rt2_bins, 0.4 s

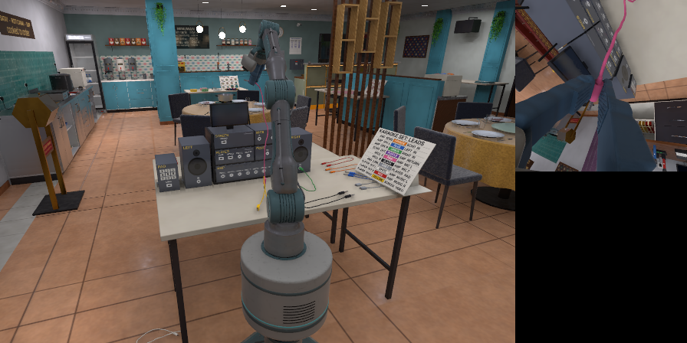R 594 -1 1379, 43 21 -88, -74 64 -21, 11. Base. Camera -931 313 1511, 91 -20 -36, -22 -98 -1

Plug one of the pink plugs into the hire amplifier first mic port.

0 124 134 143 132 131 121 255 128 128 128
